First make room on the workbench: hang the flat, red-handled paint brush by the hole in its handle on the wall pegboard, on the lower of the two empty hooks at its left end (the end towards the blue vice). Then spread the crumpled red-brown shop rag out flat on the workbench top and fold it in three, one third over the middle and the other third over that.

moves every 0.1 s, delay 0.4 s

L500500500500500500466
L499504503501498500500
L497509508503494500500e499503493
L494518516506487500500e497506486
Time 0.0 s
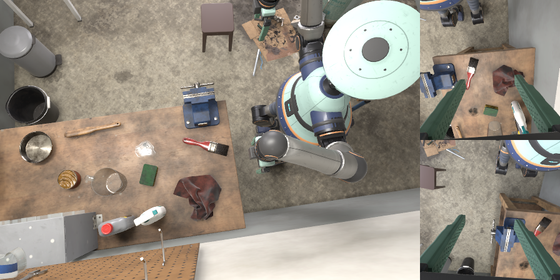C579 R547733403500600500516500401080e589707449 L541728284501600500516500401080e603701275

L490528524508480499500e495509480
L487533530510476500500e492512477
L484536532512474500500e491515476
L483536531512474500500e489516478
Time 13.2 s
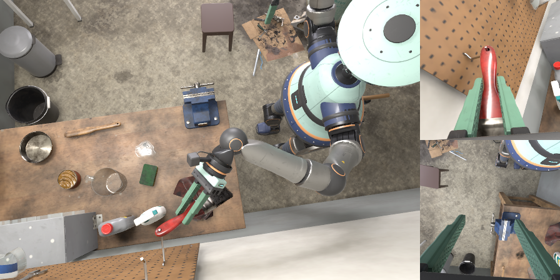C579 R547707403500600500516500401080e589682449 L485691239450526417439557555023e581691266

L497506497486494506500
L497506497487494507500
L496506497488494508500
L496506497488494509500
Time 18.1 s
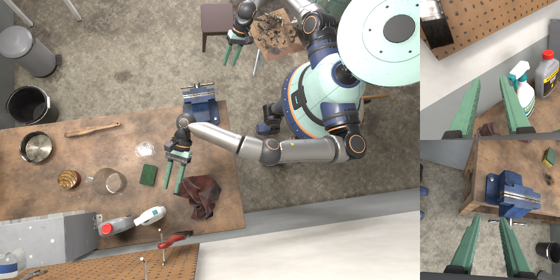C579 R519785389474580446407465492031e570772470 L470754258477540411408519533031e551728287

R473469461498505500500 L499546500520504498500
R474469461 L499539499513503499500
R474470463 L499528498506501500500
R479475471 L500516498502500500500
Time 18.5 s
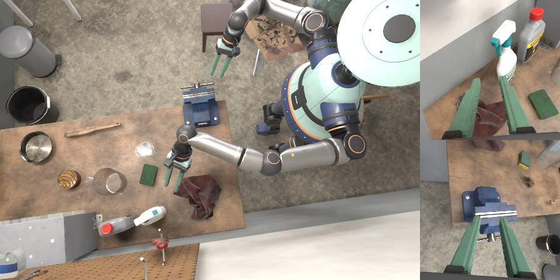C579 R506773372468578446406468510031e549772451 L468775260473572436411506545031e553732276

R486482481
R493490490499500501500 L500500500
R497496496
hold
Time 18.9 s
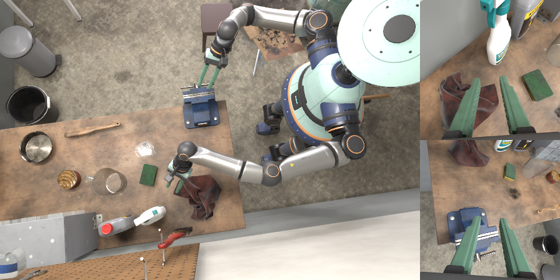C579 R495760355467577446406469513031e537762433 L468790260472582450412500548031e554738272

hold
hold
hold
hold
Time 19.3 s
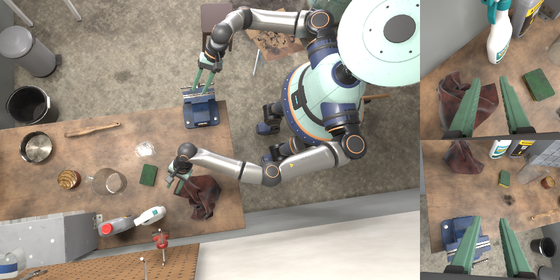C579 R492756351466577446406468513031e535760430 L468790260472582450412500548031e554738272

hold
R500504501e500506499 L500504500e500503500
R500511501e500512499 L500511500e500510500
R500518500e500518499 L500518500e500517500
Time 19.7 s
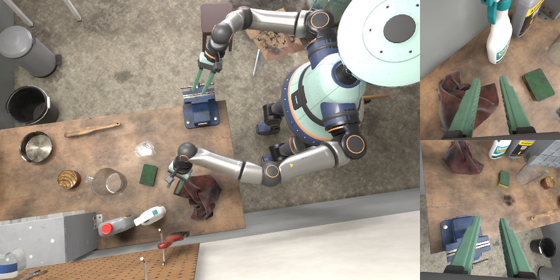C579 R492757351466577445406468513031e536760431 L468790260472582450412500548031e554738272

R500523499e500522500 L500524500e500522500
R500526499e501524501 L500526500e500524500
R500524500e501522501 L500524500e500522500
R500518500e500518500 L500518500e500518500
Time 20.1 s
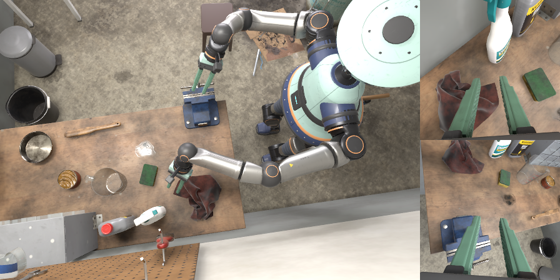C579 R492760351466577445406468513031e536765430 L468794260472582450412500548031e554742272

R500517500e500518500 L500518500e500518500
R500517500e500517500 L500517500e500517500
R500517500e500517500 L500517500e500517500
R500517500e500517500 L500516500e500517500
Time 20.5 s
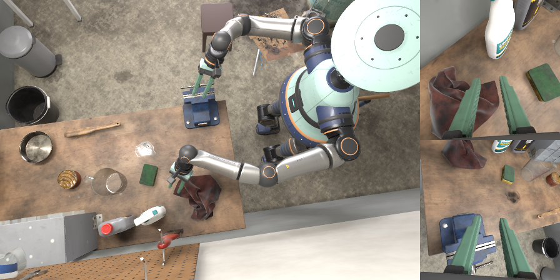C579 R492771351466576445406468513031e536774431 L468805260472582450412500548031e554752272

R500517500e500517500 L500517500e500517500
R500517500e500517500 L500517500e500517500
R500515500e499516500 L500515500e500516500
R500510500e498513498 L500511500e500514500
